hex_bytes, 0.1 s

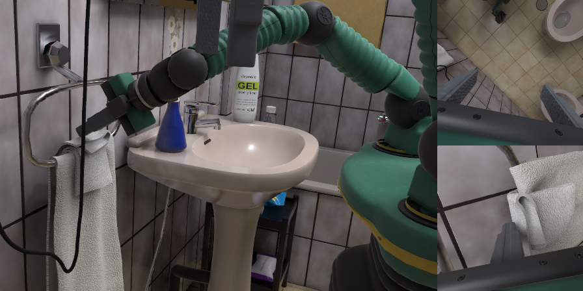R -253 238 884, -78 56 26, 53 83 -18, 0. L 5 26 450, 0 100 0, 27 0 -96, 110. Base. Camera 1157, 2 27 96, 100 -8 0

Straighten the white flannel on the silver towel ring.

8028107248167FF803DD1800800800800800800000800800800
